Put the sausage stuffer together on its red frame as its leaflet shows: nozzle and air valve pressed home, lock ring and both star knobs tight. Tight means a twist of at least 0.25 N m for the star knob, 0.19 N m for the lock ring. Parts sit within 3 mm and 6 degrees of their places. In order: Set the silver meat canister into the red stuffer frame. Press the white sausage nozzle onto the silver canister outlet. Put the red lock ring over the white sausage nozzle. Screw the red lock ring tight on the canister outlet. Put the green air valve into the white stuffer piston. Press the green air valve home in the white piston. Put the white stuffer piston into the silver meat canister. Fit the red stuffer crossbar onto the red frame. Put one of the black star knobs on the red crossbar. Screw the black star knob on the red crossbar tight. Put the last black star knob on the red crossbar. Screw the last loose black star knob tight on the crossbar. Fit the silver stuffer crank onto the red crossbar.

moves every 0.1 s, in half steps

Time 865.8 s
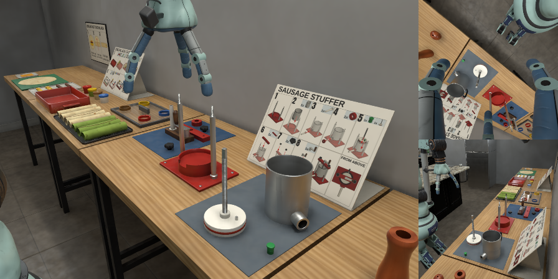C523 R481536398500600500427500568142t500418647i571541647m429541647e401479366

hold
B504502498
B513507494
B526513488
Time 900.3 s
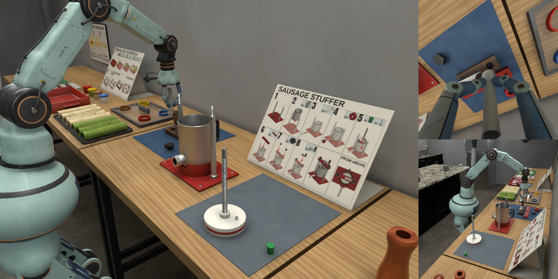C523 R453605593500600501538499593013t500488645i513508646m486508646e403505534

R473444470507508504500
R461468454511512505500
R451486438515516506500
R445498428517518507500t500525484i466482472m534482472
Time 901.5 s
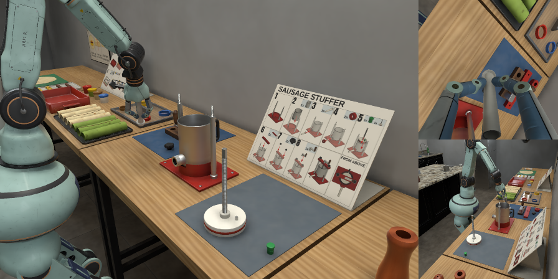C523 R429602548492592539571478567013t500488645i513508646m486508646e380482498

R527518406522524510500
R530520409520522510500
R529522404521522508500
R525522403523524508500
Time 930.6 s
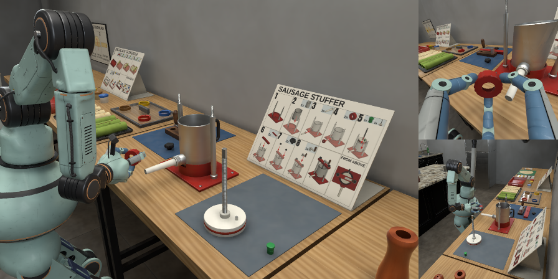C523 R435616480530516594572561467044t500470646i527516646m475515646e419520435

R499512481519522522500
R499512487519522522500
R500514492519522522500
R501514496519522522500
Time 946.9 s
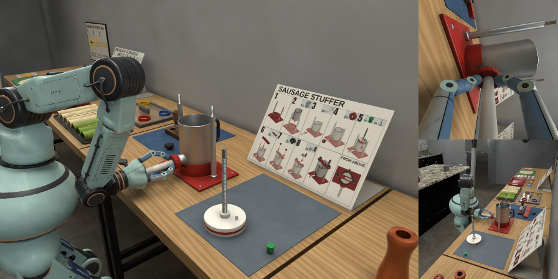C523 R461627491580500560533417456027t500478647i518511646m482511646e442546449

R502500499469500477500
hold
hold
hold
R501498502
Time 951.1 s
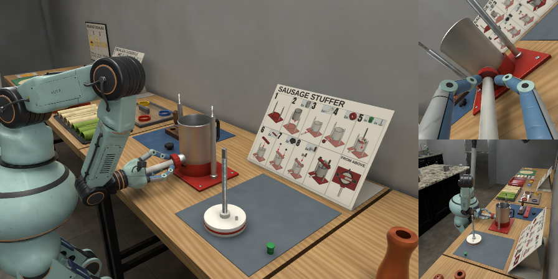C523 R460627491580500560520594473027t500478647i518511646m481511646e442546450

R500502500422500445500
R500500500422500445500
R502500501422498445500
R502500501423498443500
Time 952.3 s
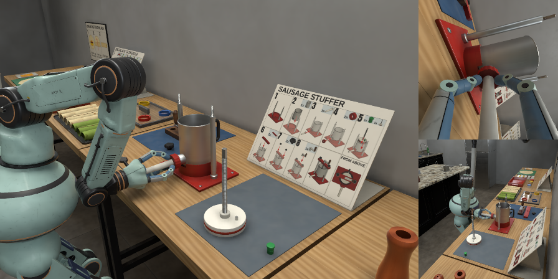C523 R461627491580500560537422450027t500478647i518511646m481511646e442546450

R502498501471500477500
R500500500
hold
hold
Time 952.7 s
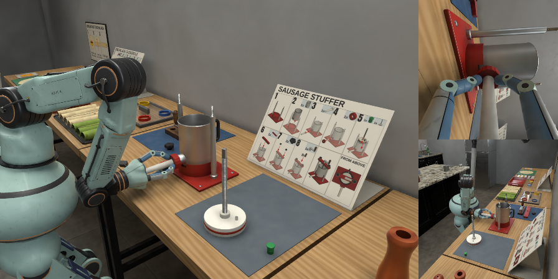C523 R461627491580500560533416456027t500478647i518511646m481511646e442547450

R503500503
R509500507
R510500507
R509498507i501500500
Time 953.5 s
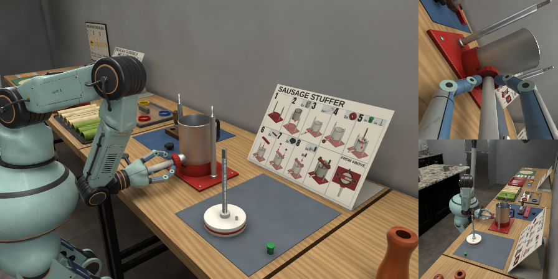C523 R461627492580501560551446433027t500478646i519511646m482511646e442546451

R503500503571500551500i501500501
R503500503571500549500
R503498503573500552500m499500501
R503498503571500551500
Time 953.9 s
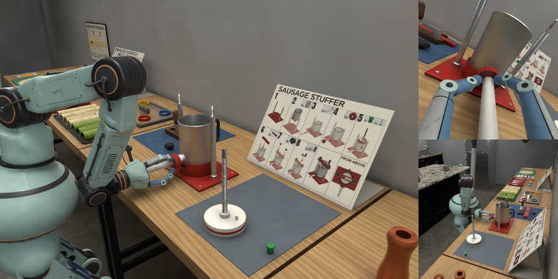C523 R461627492579500561560508421027t500479646i518510646m481511646e442546451

R503500503573500552500i501501501
R503500503573500552500
R503500503573500552500i500502501
R503500503573500552500
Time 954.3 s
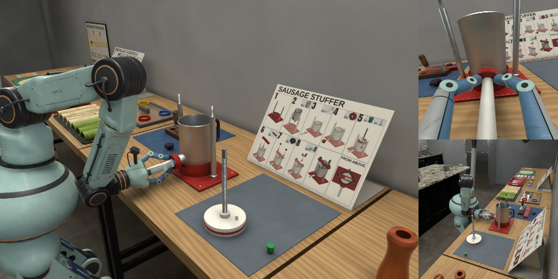C523 R461627492580500560545567441028t500478647i519510647m481512647e442546451

R503500503571500551500
R503500503573500552500i501502500m499498500
R503500503573500552500
R503500503573500552500i501502500m499497500
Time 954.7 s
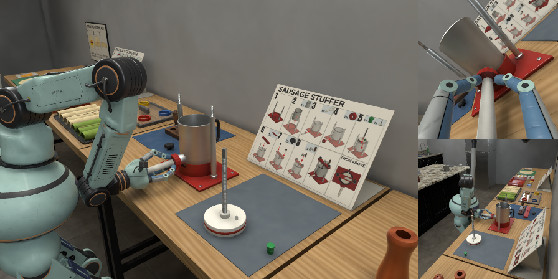C523 R462627492580499560511598486028t500478647i519511647m482512646e443546451

R503500503571500549500
R503500503571500549500
R503500503571500551500m498497501
R503498503573500552500
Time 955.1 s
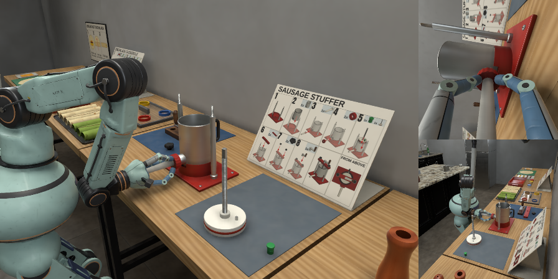C523 R462627492580499560474589536028t500478647i519511647m482512646e443547451

R503498503555500541500m498497501
R503500503528500520500
hold
hold
hold
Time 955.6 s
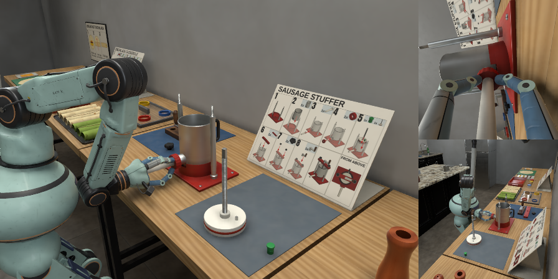C523 R461627492580499560462577552028t500478647i519511647m482511647e443547451

R501498498499498502500m497497501
R497496495494498498500i499501501
R497496497467498478500i499500500m497499500
R498498499438498455500i499499500m501502500
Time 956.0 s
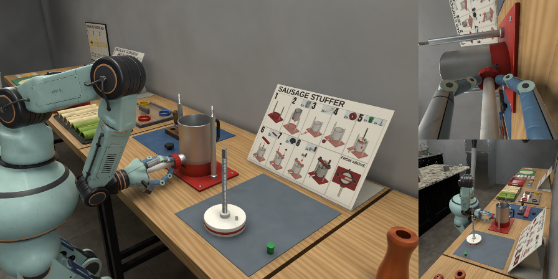C523 R461627491580500561463580548029t500478647i519512647m479508647e442545450

R500500500424498445500m502503499
R500502500423500443500
R500502500423500443500
R500502500423498443500
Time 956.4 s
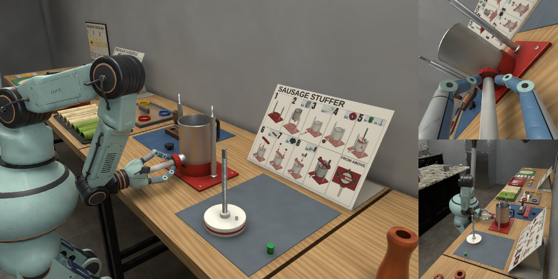C523 R461627491579501561502600496028t500478647i519511647m481511647e442545450

R498500499423498443500
R498500499423500443500
R500500500423500443500
R501500502423498443500
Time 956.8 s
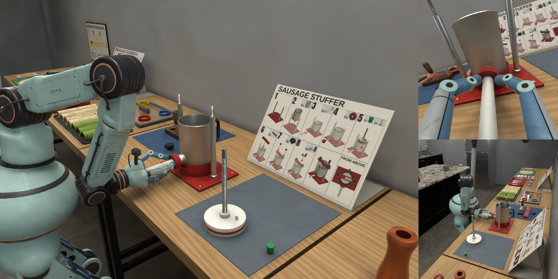C523 R461627491580501561546565439028t500478647i519511647m481511646e442545450

R500500500423498443500
R500500500423498443500
R500500500423498443500
R500500500423500443500
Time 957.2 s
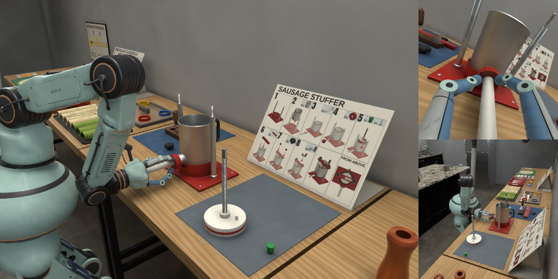C523 R461627492579501561561498421028t500478647i519511647m481511646e442545450

R500500500423500443500
R500500500423498443500
R500500500423498443500
R498500499427500448500
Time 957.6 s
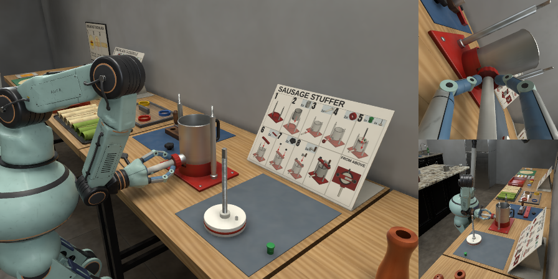C523 R461627492579501561545432442028t500478647i519511647m481511646e442545450

R498500499455500467500
R500500500484500489500
hold
R500500500500500500500
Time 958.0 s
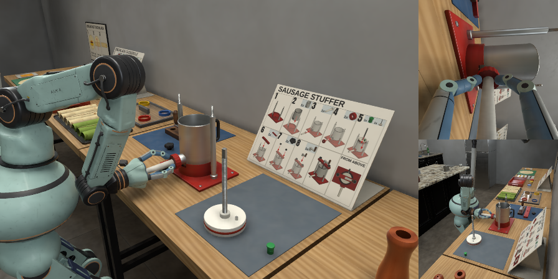C523 R461627492580502560534416457028t500478647i519511647m481511646e442545450

hold
R502500501
R505500504
R510500507
R510500507
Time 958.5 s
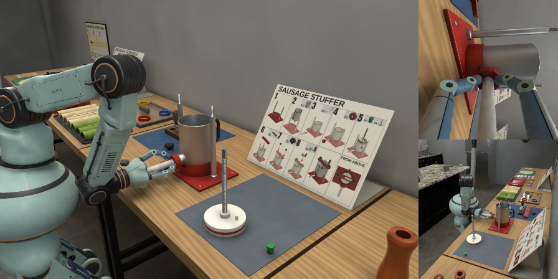C523 R462627492580501560534416457027t500478647i518511647m481511646e442545451

R507502506505500504500i501500500
R505502504529500523500
R505502504555500541500
R505500504567502550500
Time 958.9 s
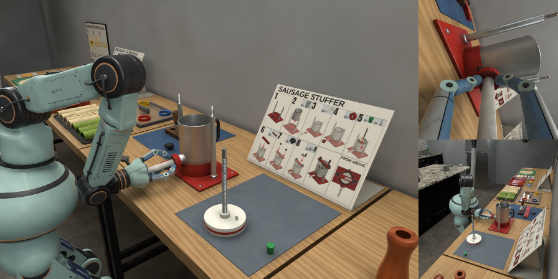C523 R462627492579501561545433442027t500478646i519511646m482511646e442545451

R505500504572502554500i500500501
R503500503571502551500
R505500504573502552500
R505500504573502552500
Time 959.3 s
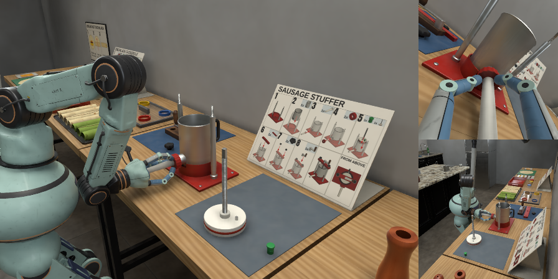C523 R462627492580501560560484421027t500478646i519510646m481511646e442545451

R503500503571502551500
R503500503570502553500
R505500504570502553500
R505500504571502551500
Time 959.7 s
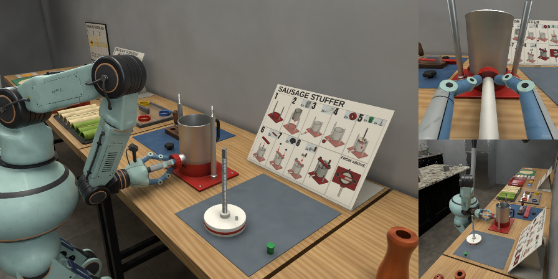C523 R462627492580501560550554432027t500478646i519510647m481511646e442545452

R503500503573502552500
R504500501572502554500
R504500501570502553500
R505500504569502551500i500501501
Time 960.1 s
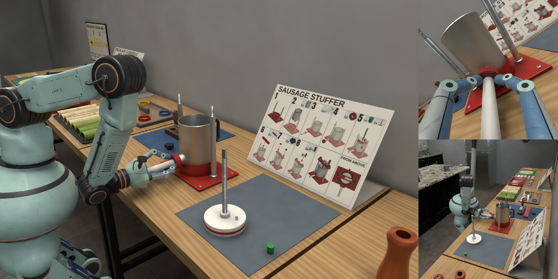C523 R462627492580501560519594472027t500479646i519511647m481511646e442545452

R505500504571502551500i500501500
R504500501572502554500t500499501
R504500501572502554500
R504500501570502553500
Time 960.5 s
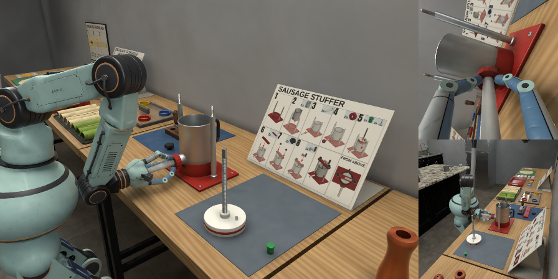C523 R462627492580501560481595523027t500479647i519511647m481511646e442545452

R505500504565502548500
R505500504541500530500i500499500
R506500502515500513500t500498501
Rm499499501
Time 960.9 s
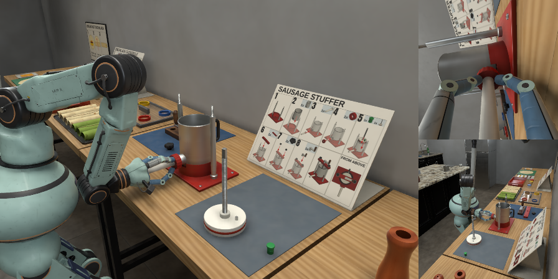C523 R462627492580502560461577551027t500479647i519511647m482511646e442545452

hold
R504502501500500500500
R501500498501498498500
R497498497495496495500m499500501
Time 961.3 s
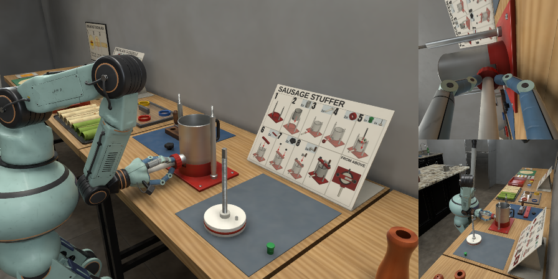C523 R462627492580501560460577551027t500478647i519511647m481511647e442545451

R497500497470498475500t500499500
R499500498440500454500t500501499
R500500500427500444500m501500499
R500500500425500443500
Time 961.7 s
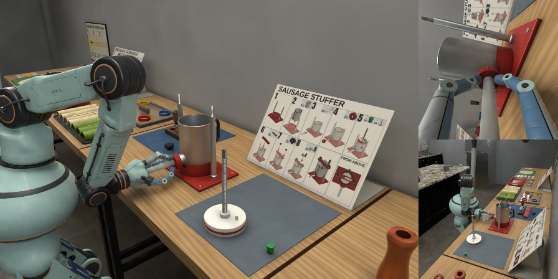C523 R461627492579500561486597518028t500478647i519511647m481511647e442545450

R500500500423500443500
R500500500421500442500
R500500500423500443500
R500502500423500443500
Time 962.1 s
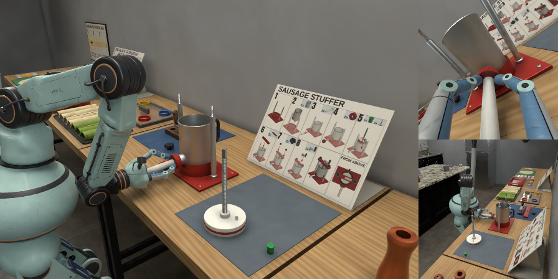C523 R461627492579500561529588462027t500478647i519511647m482511646e442545450

R500502500423500441500
R500500500423500441500
R500498500423500443500
R500498500423500443500
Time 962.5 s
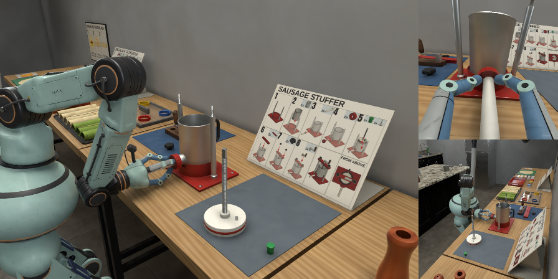C523 R461627492579500561557534425027t500478647i519511647m482511646e442546450

R500500500423500443500
R500500500423500443500
R499500502425500443500
R499500502423500443500
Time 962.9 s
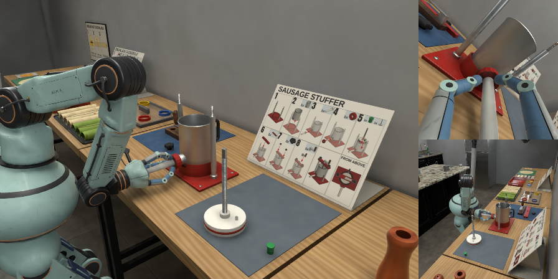C523 R461627492579500561558472424027t500478647i519511647m482511646e442546451

R500500500423500443500
R500500500428500446500
R500500500453500466500
hold
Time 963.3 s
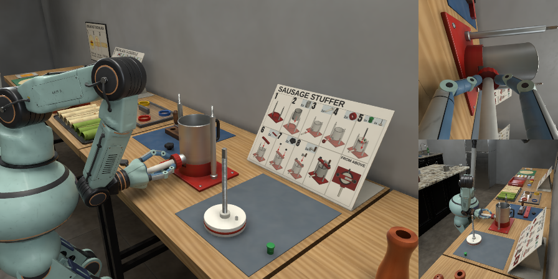C523 R461627492579500561534417456027t500478647i519511647m482511646e442546451

hold
hold
R503500503
R510500507
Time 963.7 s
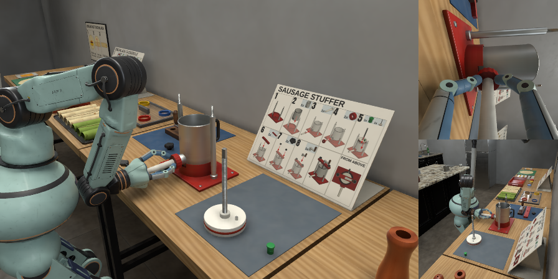C523 R462627492579500561533416456027t500478646i519510647m482511646e442546451

R512500508
hold
R507502504516500511500i500501500
R507502504543500533500
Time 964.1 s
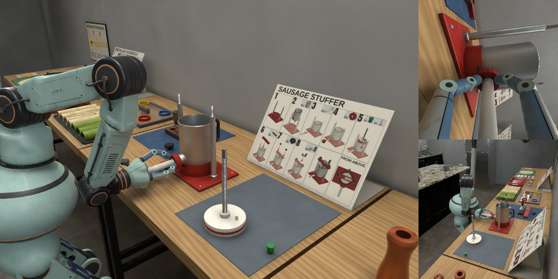C523 R462627493579499561538423450027t500478646i520510646m482511646e443546452

R506502502564500547500m499500501
R506500502571500551500
R505500504570500553500t500500501i499501501m498500501
R505500504570500553500i499501501
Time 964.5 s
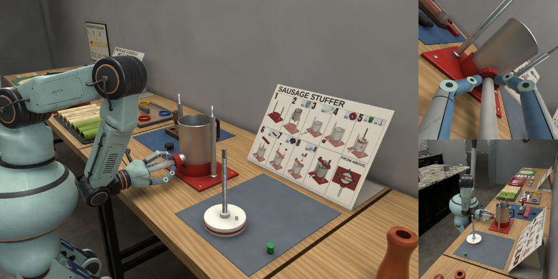C523 R462627492579500561559476423027t500479646i519511646m483511646e443546452

R505500504570500553500m497500501
R505502504570500553500
R505502504572500554500t500499500
R505502504572500554500m498500501
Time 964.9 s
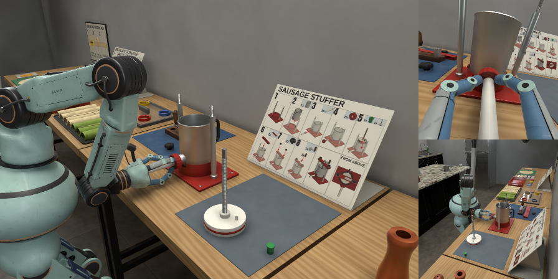C523 R462627492579500561558532425027t500479647i519511647m481511646e443546452

R505502504570500553500m498500501
R505500504570500553500
R505500504572500554500i498501500
R503502505571500551500i498502500
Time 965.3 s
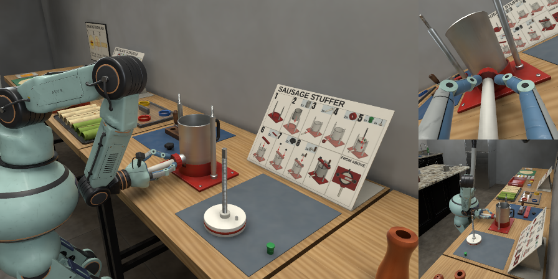C523 R462627492580500561530587462027t500478647i519510647m481511647e443546452

R503502505571500551500
R505500504571500551500m497500501
R505500504570498553500
R503500503570498553500i500501500
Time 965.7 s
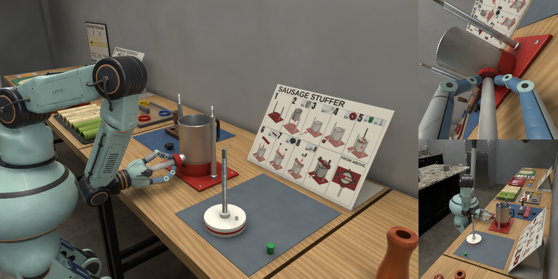C523 R462627492579500561491599511027t500478647i518511646m482511646e443546452

R503500503570500553500
R505500504571500551500m497500501
R505500504555500541500i501501501
R505500504528500520500
